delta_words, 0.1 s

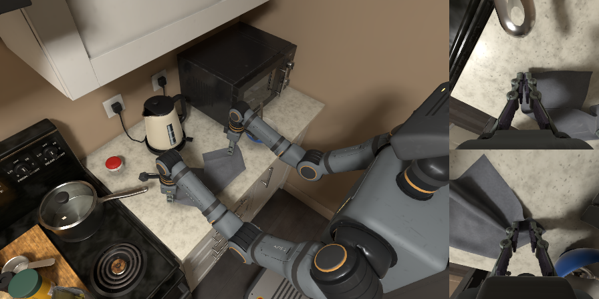R 67 885 726, -7 100 3, 35 0 94, 20. L -164 860 463, -11 99 1, 2 -1 100, 2. Camera 1816, 3 78 63, 100 -4 0

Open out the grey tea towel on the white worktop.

R right 5 down 3 near 2 tipaway 0 open 1 L left 1 up 1 near 10 ccw 3 tipright 1 close 2
